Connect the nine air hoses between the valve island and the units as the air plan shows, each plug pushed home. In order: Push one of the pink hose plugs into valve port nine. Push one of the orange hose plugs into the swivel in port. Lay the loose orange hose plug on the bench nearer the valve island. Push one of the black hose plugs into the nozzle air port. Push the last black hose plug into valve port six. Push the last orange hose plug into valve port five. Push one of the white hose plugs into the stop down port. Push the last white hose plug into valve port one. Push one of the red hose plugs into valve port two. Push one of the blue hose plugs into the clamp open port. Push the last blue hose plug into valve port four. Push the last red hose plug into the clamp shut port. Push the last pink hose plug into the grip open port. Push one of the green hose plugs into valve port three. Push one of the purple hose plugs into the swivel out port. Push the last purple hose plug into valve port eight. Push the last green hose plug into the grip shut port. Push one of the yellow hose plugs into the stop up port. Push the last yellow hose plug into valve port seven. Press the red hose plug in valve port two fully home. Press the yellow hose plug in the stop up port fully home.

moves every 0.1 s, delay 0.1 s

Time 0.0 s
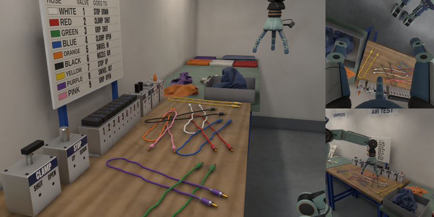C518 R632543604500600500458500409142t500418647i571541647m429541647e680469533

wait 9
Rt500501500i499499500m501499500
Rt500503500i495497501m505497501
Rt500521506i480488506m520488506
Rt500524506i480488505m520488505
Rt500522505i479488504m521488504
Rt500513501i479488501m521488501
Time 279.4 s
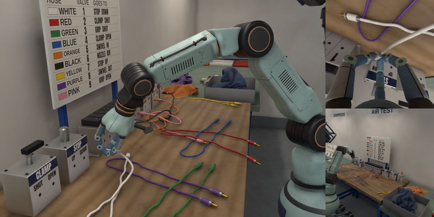C518 R455600444457589514469500405005t500482644i505505645m495504645e562521461

R490512496
R496507500t500524486i472481473m529482472
Rt500519490i477484480m524485480
Rt500518491i478485481m523485481
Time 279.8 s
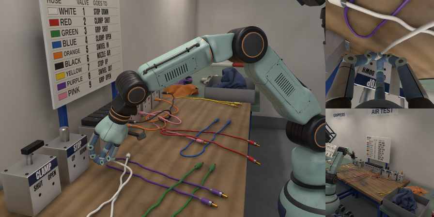C518 R452604443456589512473500404005t500482644i505505645m495504645e559524460

hold
hold
R495499500501500503500t500519490
R490499500502499506500
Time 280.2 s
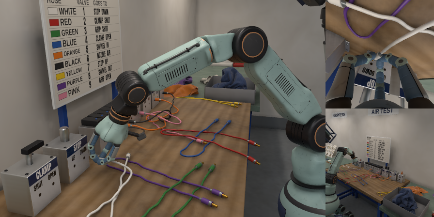C518 R452603443455588512473500404005t500481645i505505645m495504645e559524460

R489499500501499505500
R491499501500500503500
R493500502
R494501501
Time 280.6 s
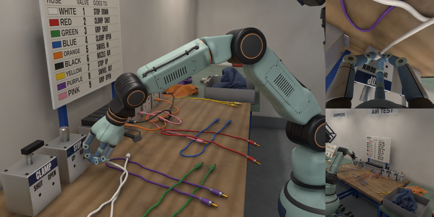C518 R448603443450586513474499403005t500481645i505505645m495504645e558524460

R495502501
R495502501
R495501501
R495500501t500521489i476484479m525485479
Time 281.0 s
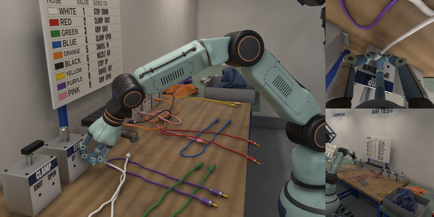C518 R446604443450586513474499403005t500481645i505505645m495504645e556526460

Rt500524487i473483475m527483475
Rt500526485i470481471m530482471
Rt500527483i469480469m531481469
hold
hold
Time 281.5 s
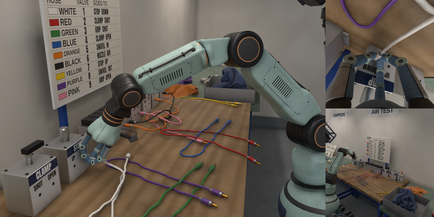C518 R445604444451586513474499404005t500482645i505505645m495504645e556527460

R496501501t500527484
R495501501
hold
hold
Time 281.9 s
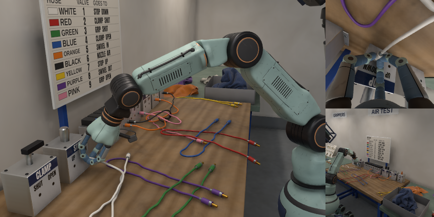C518 R445604444450586513474499404005t500482644i505505645m495504645e555527460

hold
R494500501
R491500502
R489500503
R487501504501499501500
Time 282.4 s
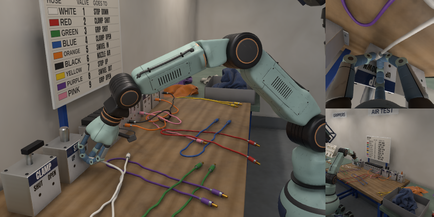C518 R444603444451586513473499404004t500482644i506505645m496504644e554528459

R486501504
R487502504
Rt500526485i466481469m526482472
Rt500522489i468483474m521484478
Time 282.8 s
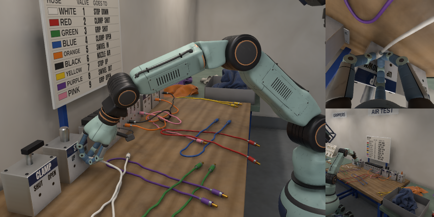C518 R443603444450585514474501403005t500483644i510504646m501504643e554529459

R493503502t500518492i472485479m516486483
R496503501t500513494i476488483m512489488
R496503501t500510496i480490487m507491492
Rt500506499i485493492m503494496
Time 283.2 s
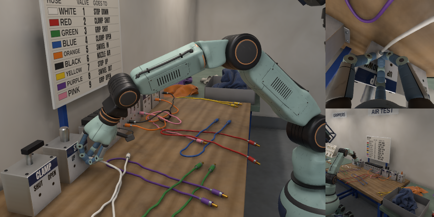C518 R443603444449585514474501403006t500483644i510505647m501504643e554528459

Rt500501500i491496495m497497499
hold
R496503501
R497503501
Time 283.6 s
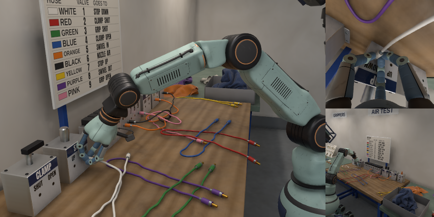C518 R443603444449585514474500403007t500481645i511505647m501504643e555528459

R498503500
R499502500
hold
Rt500504499i490495495m500497500
hold
Rt500491500i500501499m492505504
R498503500t500484500i500501500m486508507
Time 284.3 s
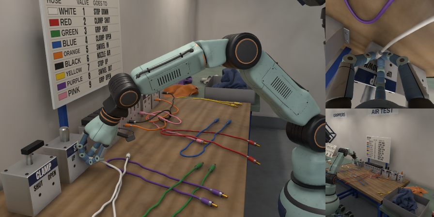C518 R443603444449585514474500403007t500481645i511505647m500504643e555528460

Rt500486498m482511508
Rt500490499m481511508
Rt500500501m480510507
Rt500503502m480509507
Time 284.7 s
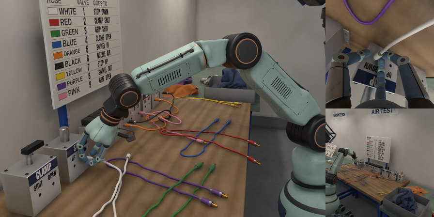C518 R443603444450585513474500403021t500465644i512507647m497507646e555528460

Ri499499499m480507506
Rt500503500m480505506
Ri499499499m481504505
Ri498499499m481503504
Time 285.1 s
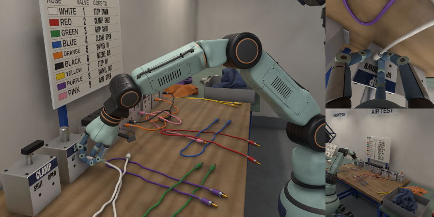C518 R443604444450585513475500403017t500470645i511506647m496507646e555528460

Rm482502504
Rm482502504
Ri499500500m481503505
R496499501m480504506
R498492501i500501500m478505507
R502483502499503499500i499500500m478506507
R511472506499513499500i500499500m478506507
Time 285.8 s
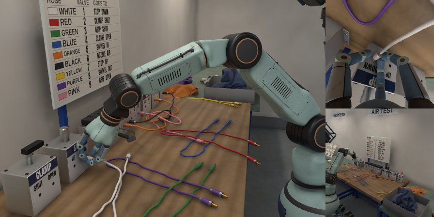C518 R444602444450586513474500403018t500470645i510506647m494507647e556526460

R518467511499524499500
R520475515498533498500m490501502
R519488518498538498500m501499499
R518499519498541498500t500498501i500501500
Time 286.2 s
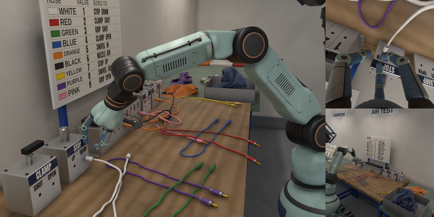C518 R452591450459587528440498420029t500470645i510505647m476511652e558525458

R517504520498541499500t500497501
R517510521499541499500t500497501
R517515522499541499500
R516521521499537500500
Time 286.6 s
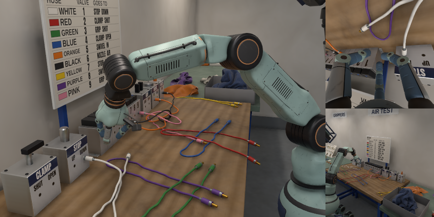C518 R460593459483588544405497468029t500467646i510506647m480510651e552531457

R514524519499530500500
R509522512499518500500
R504516505
R502508501
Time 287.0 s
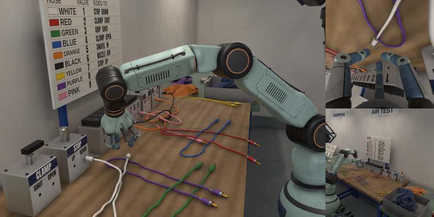C518 R465603466499589545400497504029t500467646i510506647m480510651e549535458

R501503500
R500500500500500500500
hold
hold
Rm507495497
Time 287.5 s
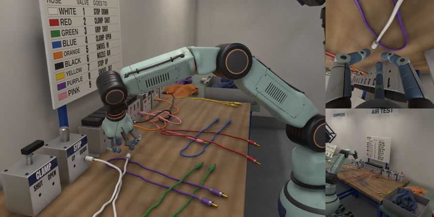C518 R465604466499589545400497504029t500467646i510506647m480510651e549535459

Rm510495496
Rm510495497
Rm506498498
hold
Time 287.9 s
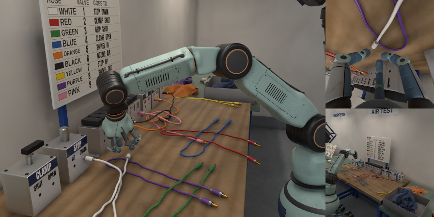C518 R465604466499589545400497504022t500467646i510506647m490505647e549535459

Rm502500499
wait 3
R501505501
R503510502499499500500
R503512502498498500500
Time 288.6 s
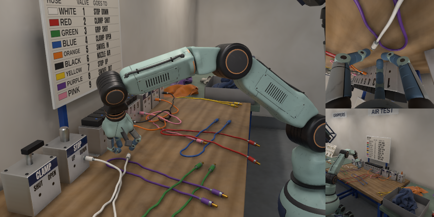C518 R466605466499589545400497504021t500467646i510506647m491505647e549534459

R503510502
R502506501
hold
hold
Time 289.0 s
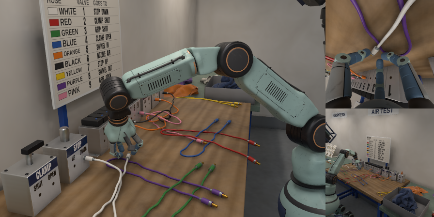C518 R467609466498590544400497502021t500467646i510506647m491505647e550533460

R500500500
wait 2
R500499501501500500500
R500498501502500500500
R500502500502500500500
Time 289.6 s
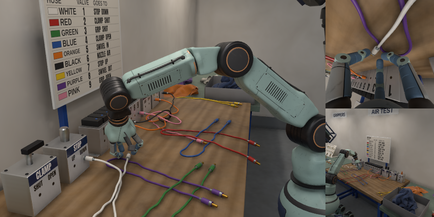C518 R467609467498589545400497502021t500467646i510506647m491505647e550533460

R501506500
R505506500
R509502500
R512501499
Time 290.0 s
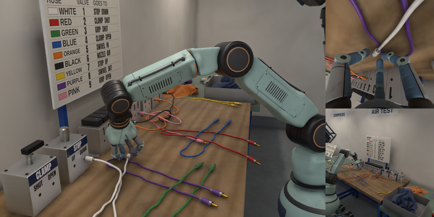C518 R469610467498589546400497502021t500467646i510507647m491505647e551532460

R511501499
R507502500
R504503500500500500500
R502503500
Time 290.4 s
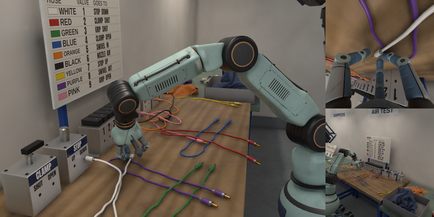C518 R472611466498589546400496502021t500467646i508508646m491505647e553530460

R501503500
hold
hold
Ri503497501
hold
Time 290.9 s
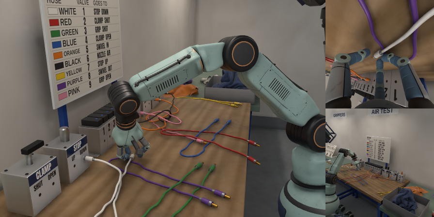C518 R472611466498589546400496502020t500467646i507509646m491505647e553529460

hold
hold
R498503501500502500500
R495504500499504500500
